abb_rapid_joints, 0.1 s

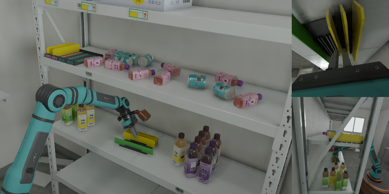R joints 15 25 92 -34 61 95, 825 -325 64, -3 -50 -87, 100 -6 0, 13. Base. Camera -661 -961 1043, 85 33 -40, 38 -92 5
MoveAbsJ [15.5,24.5,92.5,-34.2,60.8,94.7], vmax, fine, tool0;
g_MoveTo 13.2;
Set_base [0.0,0.0,0.0];

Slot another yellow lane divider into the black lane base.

MoveAbsJ [15.4,25.2,93.6,-34.7,59.3,95.9], vmax, fine, tool0;
Set_base [0.0,-0.1,0.0];
